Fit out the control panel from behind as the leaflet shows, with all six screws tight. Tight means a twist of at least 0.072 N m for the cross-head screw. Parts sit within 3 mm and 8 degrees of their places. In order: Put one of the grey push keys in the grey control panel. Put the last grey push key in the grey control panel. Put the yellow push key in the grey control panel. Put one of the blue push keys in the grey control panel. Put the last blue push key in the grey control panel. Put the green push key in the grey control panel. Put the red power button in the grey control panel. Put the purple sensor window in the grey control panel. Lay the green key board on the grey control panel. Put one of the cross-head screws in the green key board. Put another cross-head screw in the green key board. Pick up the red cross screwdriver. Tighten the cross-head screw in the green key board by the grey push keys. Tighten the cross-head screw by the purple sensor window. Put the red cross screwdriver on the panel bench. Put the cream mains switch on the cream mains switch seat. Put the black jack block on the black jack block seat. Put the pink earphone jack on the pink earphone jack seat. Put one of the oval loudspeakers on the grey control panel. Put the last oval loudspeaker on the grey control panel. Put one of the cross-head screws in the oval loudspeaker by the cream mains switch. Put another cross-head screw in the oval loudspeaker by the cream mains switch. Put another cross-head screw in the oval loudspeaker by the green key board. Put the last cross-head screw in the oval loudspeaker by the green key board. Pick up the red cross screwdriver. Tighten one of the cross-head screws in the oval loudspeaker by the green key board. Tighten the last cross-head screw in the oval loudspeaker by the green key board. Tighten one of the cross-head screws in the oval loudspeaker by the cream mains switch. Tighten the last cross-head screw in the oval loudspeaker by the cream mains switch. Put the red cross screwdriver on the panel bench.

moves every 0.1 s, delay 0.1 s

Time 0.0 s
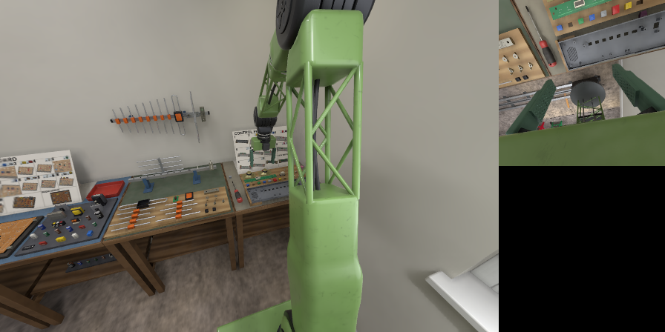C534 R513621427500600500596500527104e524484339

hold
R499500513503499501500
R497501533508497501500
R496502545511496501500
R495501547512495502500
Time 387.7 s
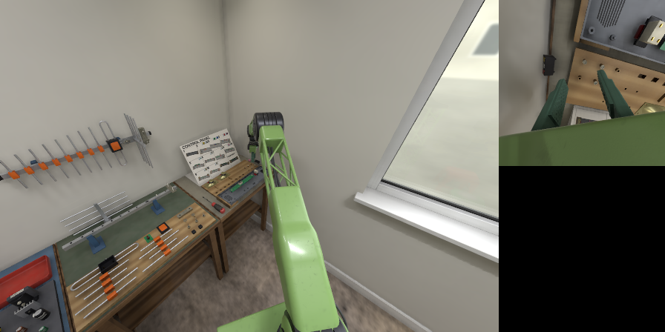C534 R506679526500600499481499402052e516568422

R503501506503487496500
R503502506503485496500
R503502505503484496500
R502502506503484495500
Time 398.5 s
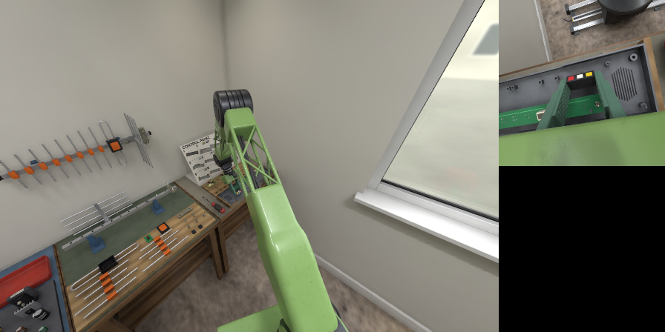C534 R480688443538587468435500424043e481542398

R500503500
hold
R501501500
R500501500
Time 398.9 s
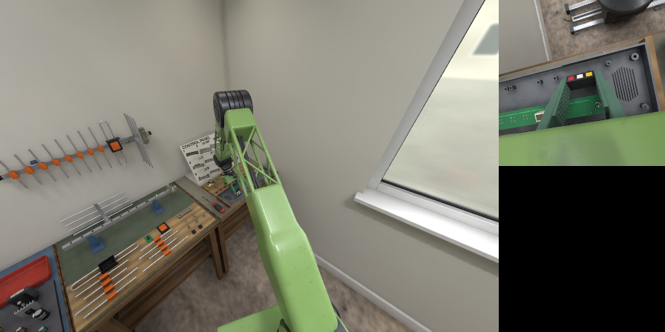C534 R480689443538587468435500424043e481542399

R500502500
hold
R500501500
R500500500
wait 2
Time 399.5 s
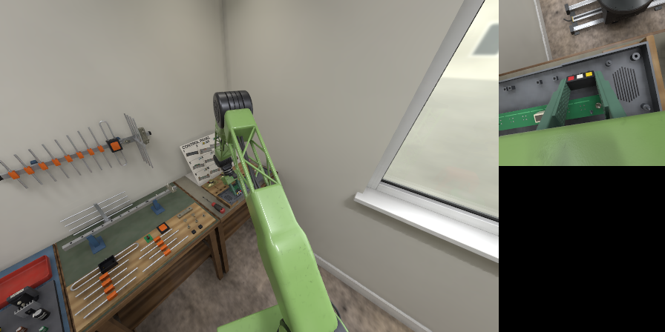C534 R480690443538587468435500424043e481543399

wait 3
R500500500500500500515
R500500500500500500510
hold
hold
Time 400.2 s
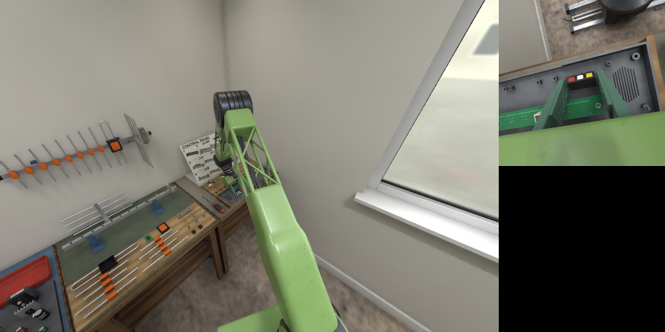C534 R480690443538587468435500424053e481543399

R500499501501500502500
R499498501505500507500
R499498500509500511500
R499499500511500513500
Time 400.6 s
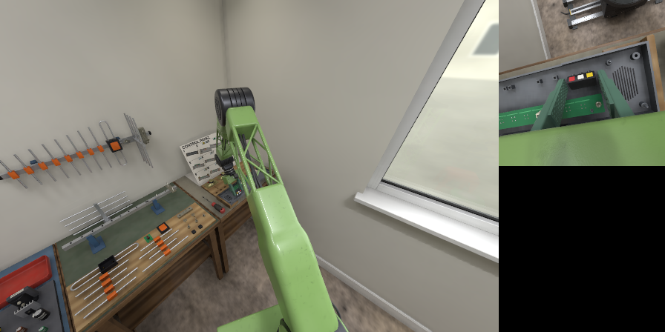C534 R479689443530592474435500424053e484537396

R498500502512500514500
R499500501512500515500
R499500501512500515500
R498500501512500514500
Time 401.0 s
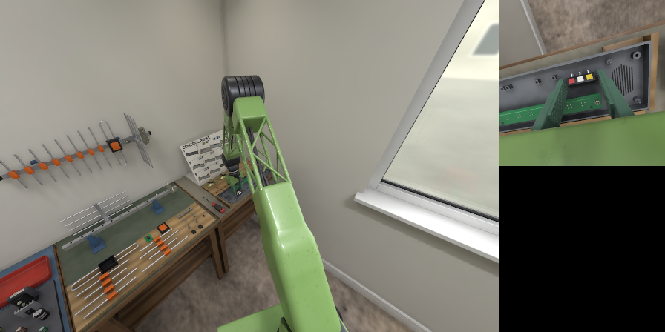C534 R479689444509599492435500424053e492528391

R498499501511500513500
R499499501509500511500
R499499501508500510500
R499500501507500509500
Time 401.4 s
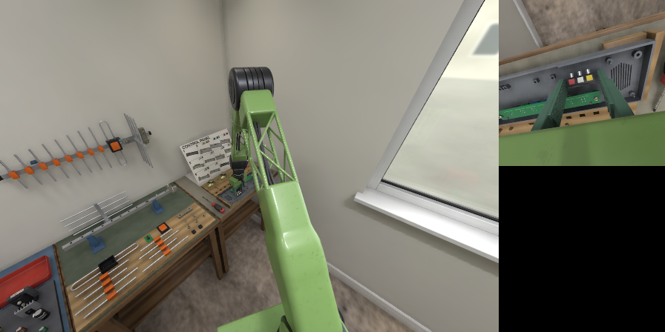C534 R478689444492599507435500424053e498523389

R499500500505500507500
R498500500504500505500
R499500501504500504500
R500499501503500503500
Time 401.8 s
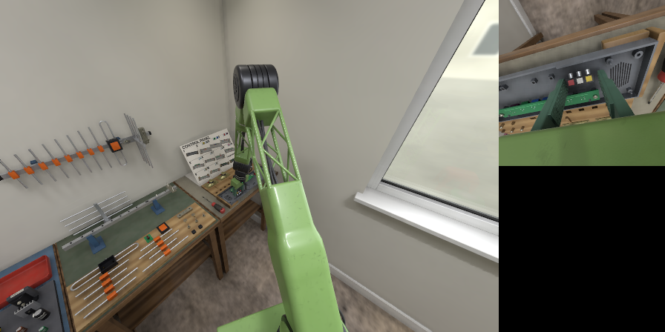C534 R478689444484598514435500424053e501522388

R500500500502500504500
R499500500503500504500
R500499501504500504500
R500499501
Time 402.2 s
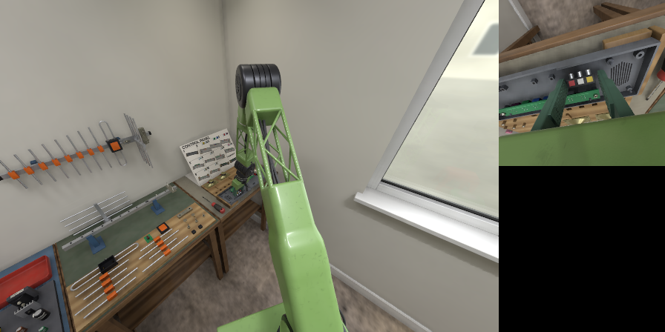C534 R478689444479596518435500424053e502522388

R501500501501500501500
hold
hold
hold
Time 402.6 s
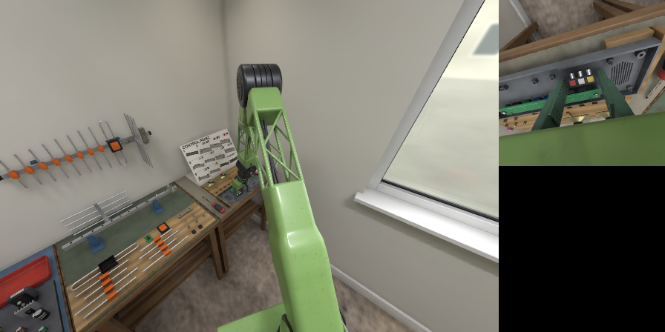C534 R478689445478596519435500424053e503522389

R499500499501500502500
R499500499502500504500
R500500500503500504500
R500501500504500504500
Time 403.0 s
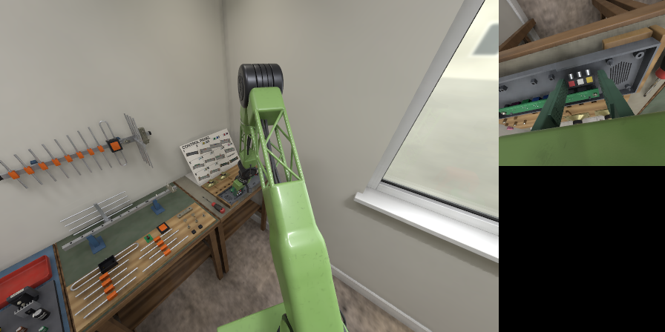C534 R477689444474594521435499424053e504522389

R500501499504500504500
R500500501504500504500
R500500501505500506500
R500500501507500509500
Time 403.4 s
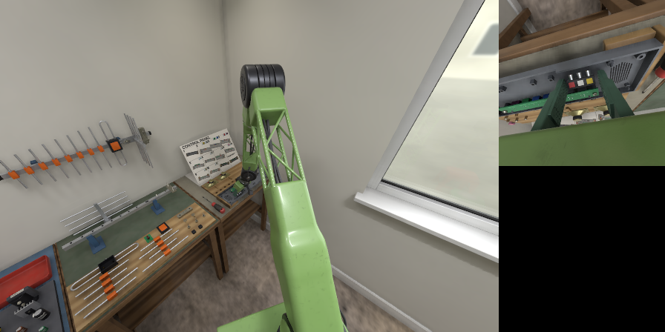C534 R477689444467590528435500424053e506523390

R499499502509500510500
R499499501510500511500
R499499501510500512500
R500500501509500512500
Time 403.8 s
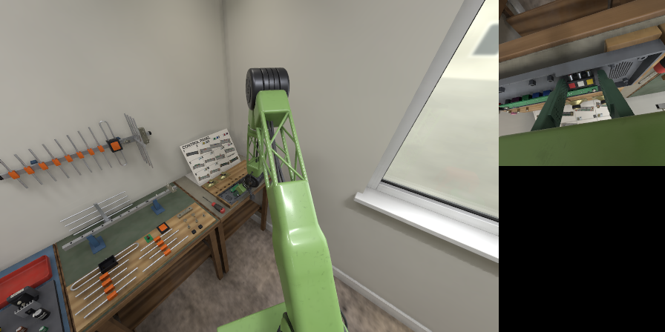C534 R477689445455580539435500424053e510525393

R499499501507500509500
hold
hold
hold
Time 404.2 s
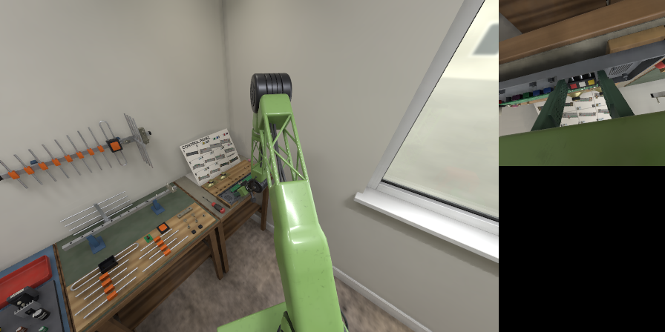C534 R477689445447572545435500424053e513529397

hold
R500501500500500499500
R499501500499500498500
R499501501498500498500
R499500501
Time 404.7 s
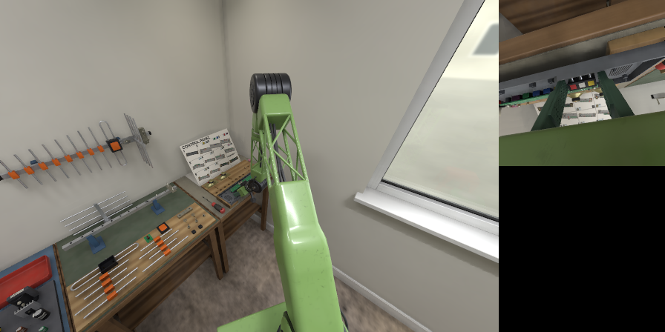C534 R477689445449573544435500424053e512528396

R499500500499500499500
R500500500
hold
hold
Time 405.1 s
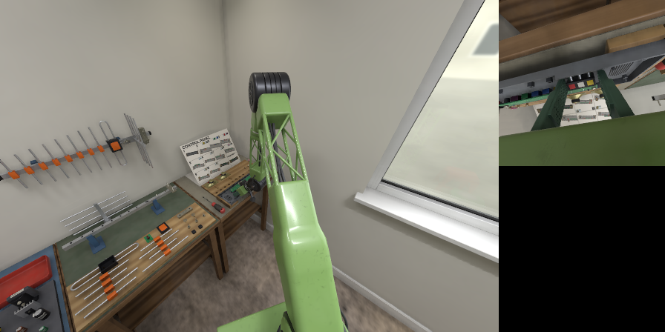C534 R477689446450575544435500424053e512528396

R500500500500500500460
R500500500500500500460
R500500500500500500460
R500500500500500500490
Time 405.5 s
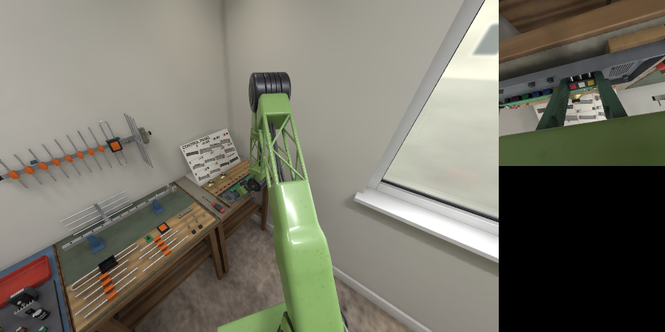C534 R477689446450575544435500424043e512528396

R500500500500500500490
R500500500500500500490
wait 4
R500498500
R500496500
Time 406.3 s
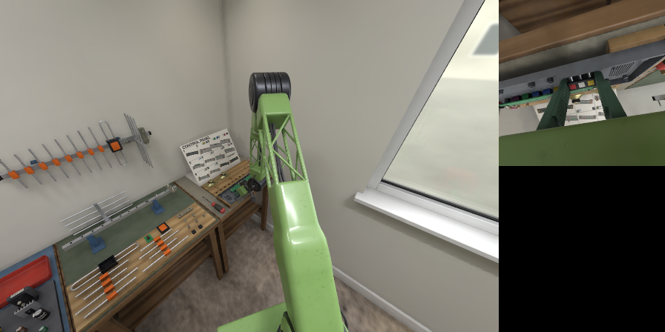C534 R477689445450575543435500424043e512528396

R500495500
R501495500
R503496501497500496500
R505497503494500492500
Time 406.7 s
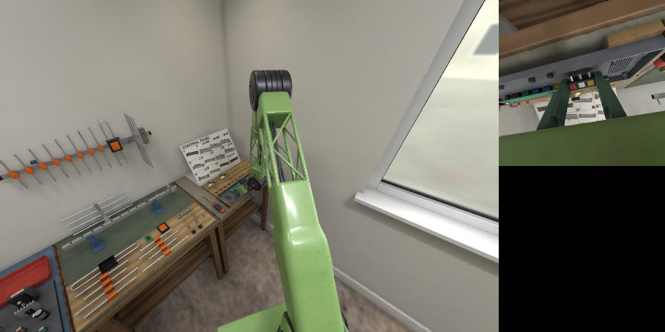C534 R477687446451577542435500424043e512525394

R506496504492500491500
R507497504492500491500
R506497503492500491500
R505497503493500491500
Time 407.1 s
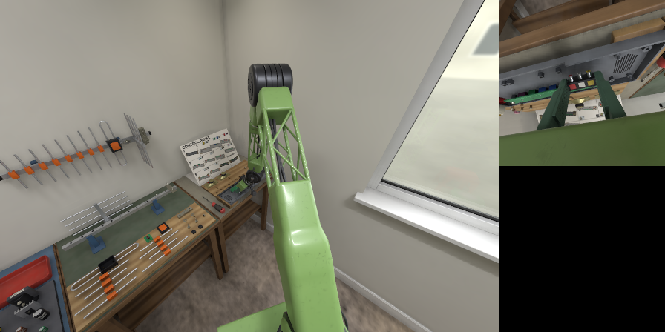C534 R480686447461586533435500424043e511522390

R505498503494500493500
R505500503495500494500
R505500503496500495500
R504500502496500495500
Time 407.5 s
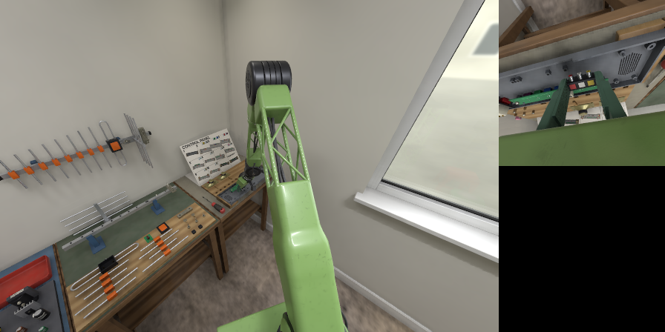C534 R482685449471592525435500424043e510520388

R504501502496501495500
R504501502497500496500
R504500502497500496500
R504500502496500496500
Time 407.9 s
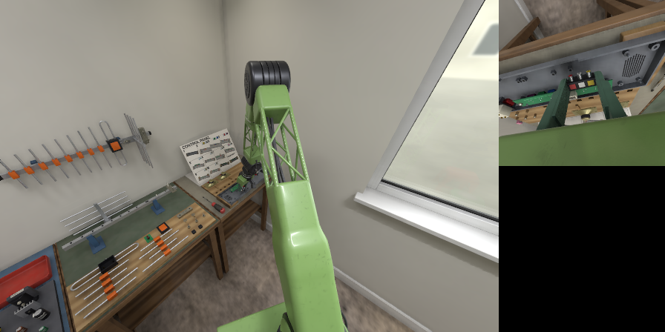C534 R484685450477595520435500424043e508520388

R503500502496500496500
R504500501497500495500
R505500502496500495500
R505500503495500495500
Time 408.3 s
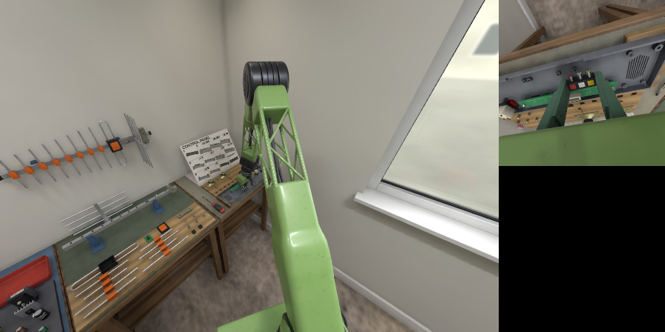C534 R486685451483598515435500424043e508521389

R506501502495500494500
R506500503495500493500
R509499504493500491500
R509500505493500491500
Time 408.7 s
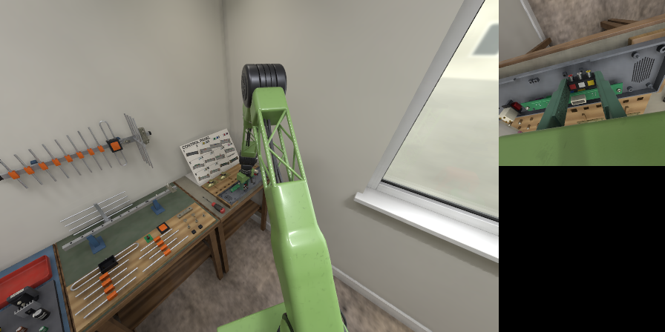C534 R488685452492599507435500424043e506522389

R506502503496500494500
R503503502498500497500
R502503502
R502502502499500499500
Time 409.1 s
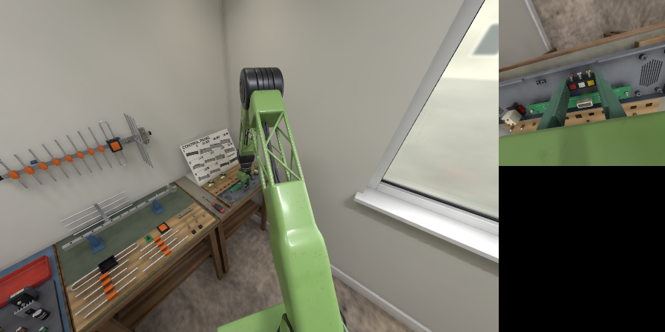C534 R491685453500600501435501424043e505525392

hold
hold
hold
R500501499
hold
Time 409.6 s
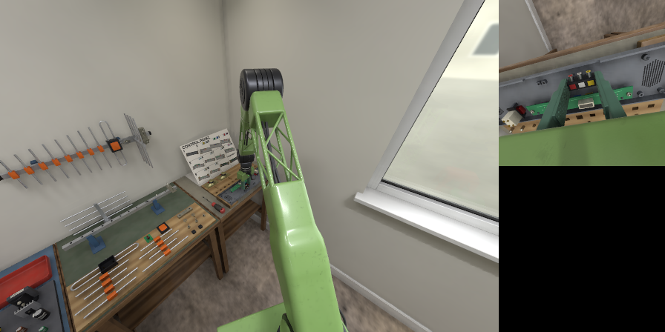C534 R491686453500600500435500424043e505525392

R500502500
hold
R500502500
R500500500
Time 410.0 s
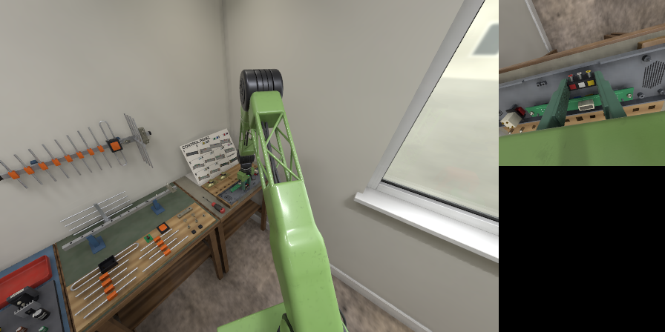C534 R491687453500600500435500424043e505526393

hold
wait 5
R500500501
R500500501499501500500
hold
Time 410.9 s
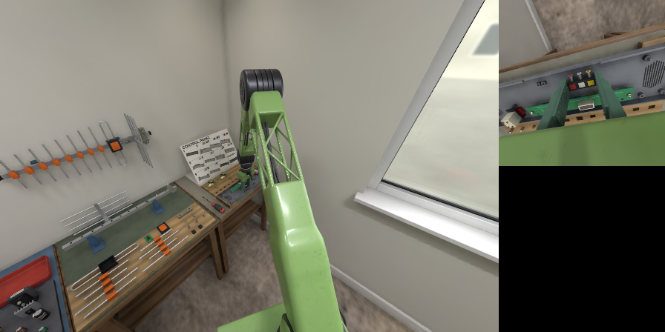C534 R491687453500600500435500424043e505526392

R500501500
R499502500
hold
R499502501
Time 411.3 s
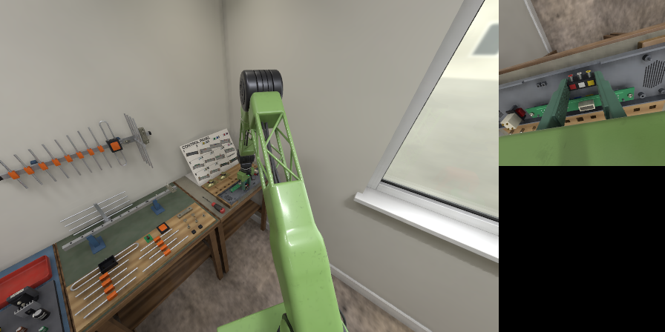C534 R491687453501600499434500425043e505526393

R500503501501500501500
hold
R499503500
hold
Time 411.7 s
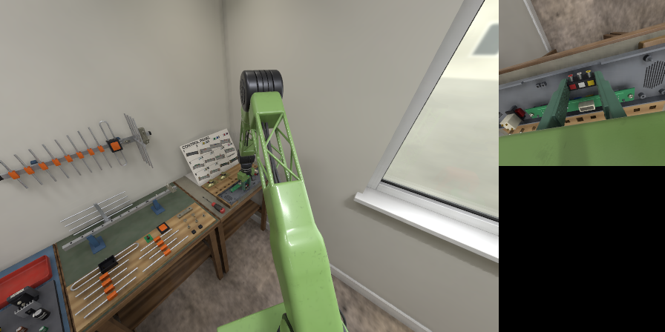C534 R491687453500600500434500425043e505526393

R500500500
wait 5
R499500500
R499503500
R499506500
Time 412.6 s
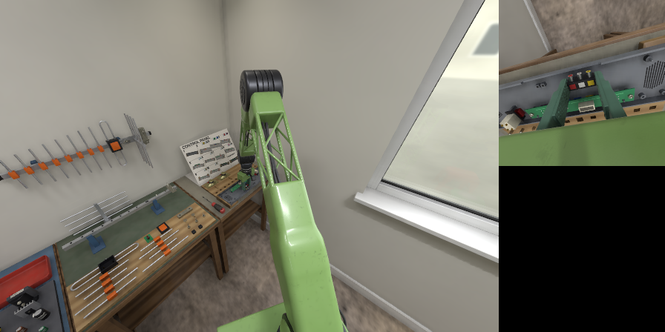C534 R491687453500600500434500425043e505526393

R499508500
R500508501
R500508501
R499508501
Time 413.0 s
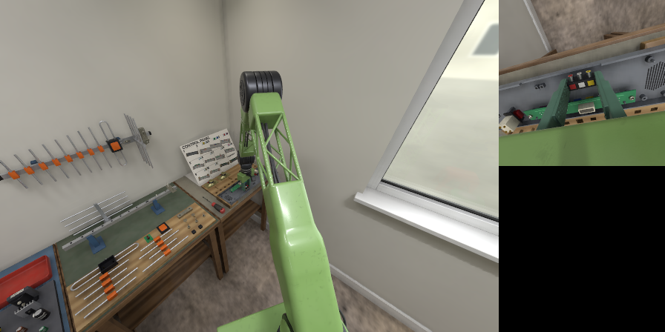C534 R491689453500600500434500425043e505527394

R499509500
R499510501
R500511501
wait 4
R499509501
R500508501
R500506501
R500504501
R500503500
R500501500
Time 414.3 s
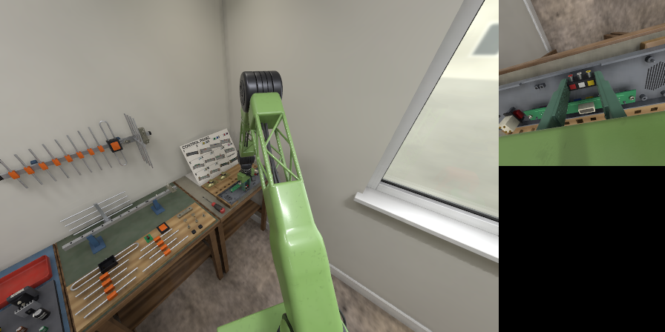C534 R491688453500600500434500425043e505527394

R500499501
R500498501
hold
hold
R500497501
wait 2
R500499501500500500515
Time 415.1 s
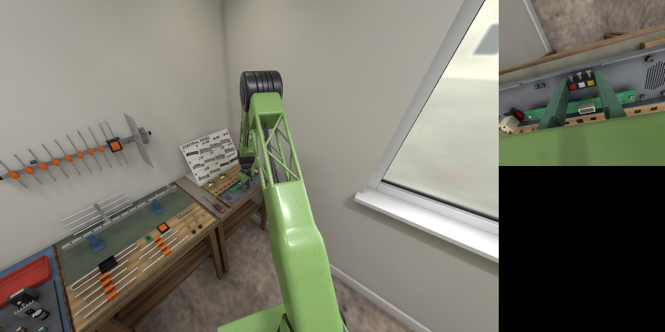C534 R491688453500600500434500425043e505527394

R500499501500500500510
R500494500
R500487499
R500484499
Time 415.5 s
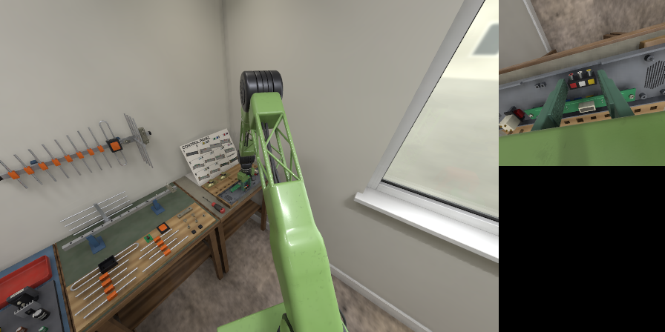C534 R491686453500600500434499425053e505525392

R500486500
R500492500
hold
hold
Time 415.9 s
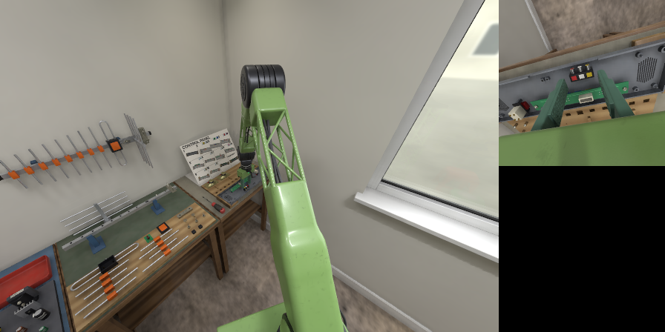C534 R491681453500600500434500425053e506523390

hold
R501498514500493500503
R502497528500486500496
R503498533500483500500
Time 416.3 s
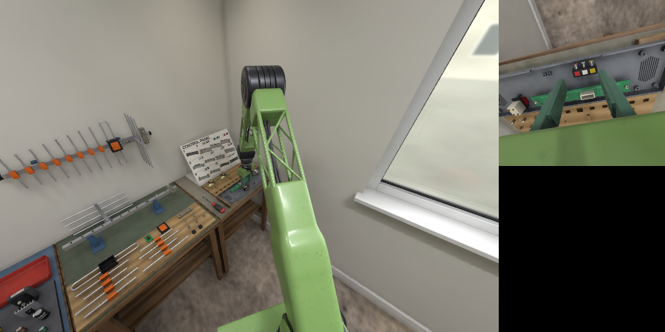C534 R492681459500600499443499418054e506525392

R502498532500483500492
R502498532501483500500
R503498531501483500500
R503498531500484500500
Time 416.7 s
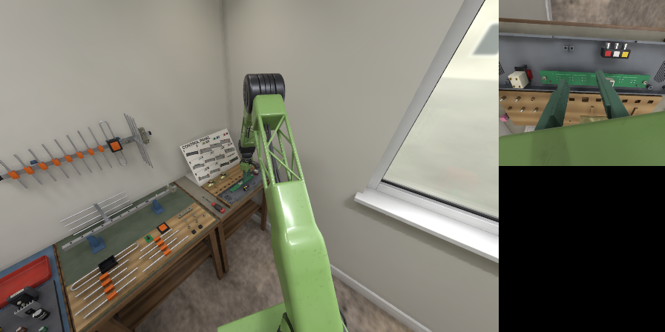C534 R493680473500600500466500406046e508531397

R503497532500484500496
R503497531500483500500
R503497531501483500500
R502498531501483500500
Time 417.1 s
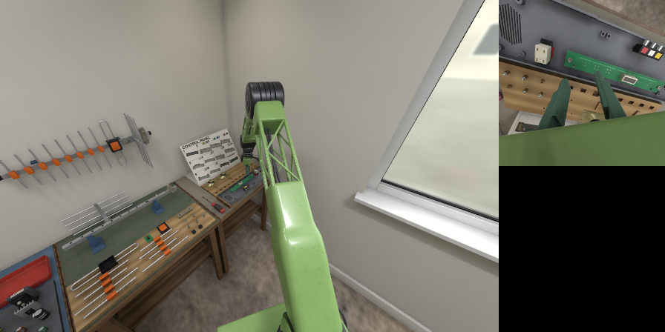C534 R495678487500600500492500400042e509537403

R502498530500484500496
R502499528501485499500
R501502525502485497500
R501503524502485497500
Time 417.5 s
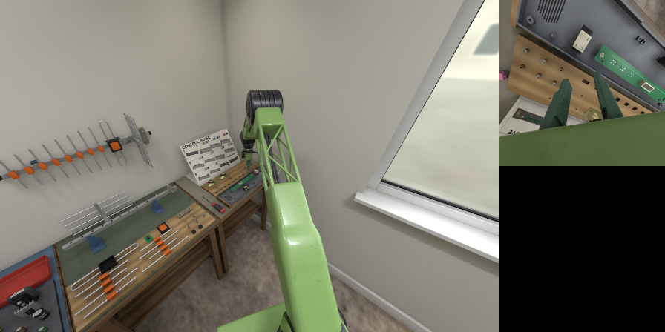C534 R495678500502600501516500401038e509545408

R501503524503485497496
R502502524503485497500
R501502524502485497500
R501503524502486496500
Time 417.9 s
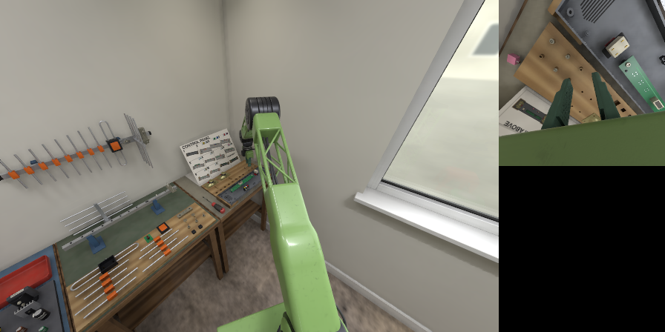C534 R496679511506600505539502408034e508552413

R501503524503486496497
R500501524503485497500
R500502524502485497500
R500503524502485497500
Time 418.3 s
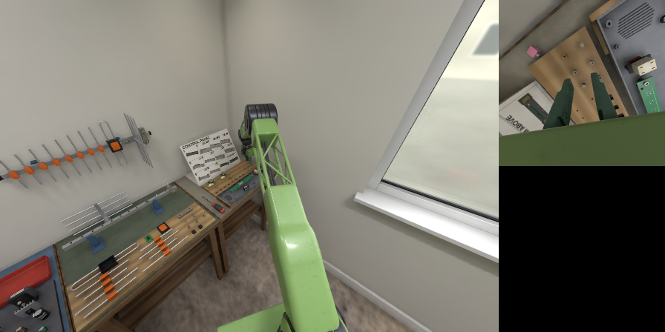C534 R496680521510599509559502419031e507559417

R500502524503485497496
R500502524503486497500
R500503524502486496500
R500503524502485496500
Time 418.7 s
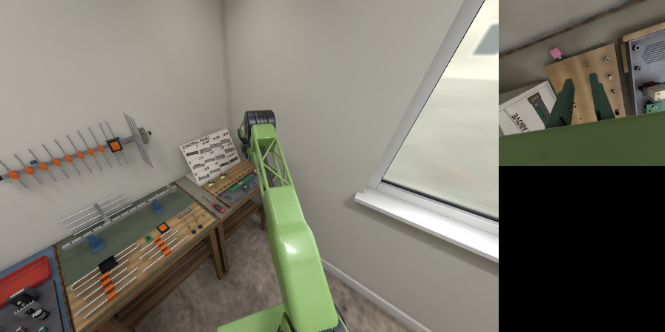C534 R497681532512598515576501434027e506567421

R500503523503486497500
R501505519502490498500
R501509515502494499503
R501510512502495499503
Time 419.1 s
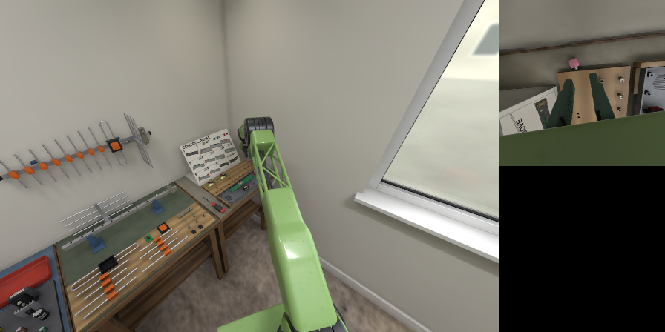C534 R497683540512597519585500447027e506573423

R502509511502495499503
R502510512502496500496
R502509511501496500500
R501505507
